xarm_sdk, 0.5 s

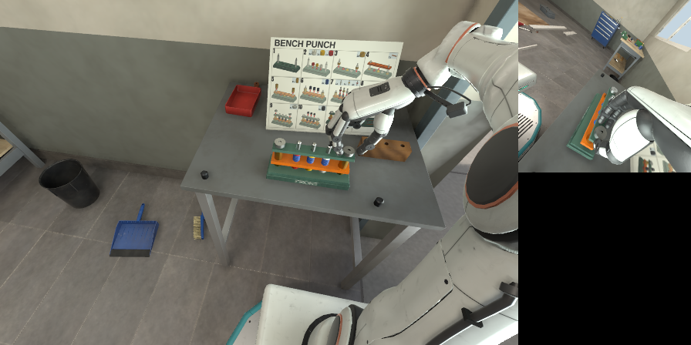R 514 16 136, -1 0 -100, 0 100 0, 33, tips 21 39 176, 34 94 178, 9 94 178, -14 58 93, -30 56 84. Base. Camera 16 171 597, 62 12 -78, 19 -98 0
arm.set_servo_cartesian([513.9, 16.1, 135.8, 179.8, -0.5, 179.8])
arm.set_gripper_position(206)
arm.move_thumb(21.0, 39.2, 176.3)
arm.move_index(34.0, 93.5, 178.1)
arm.move_middle(8.6, 93.5, 178.2)
arm.move_ring(-14.1, 57.5, 93.4)
arm.move_little(-30.1, 56.0, 84.2)
base.move(0.0, 0.0, 0.0)

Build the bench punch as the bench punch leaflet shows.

arm.set_servo_cartesian([514.9, 16.5, 130.6, 179.8, -0.4, 179.8])
arm.set_gripper_position(200)
arm.move_thumb(20.9, 40.2, 176.3)
arm.move_index(34.0, 92.0, 178.0)
arm.move_middle(9.1, 91.9, 177.7)
arm.move_little(-29.8, 56.0, 84.3)
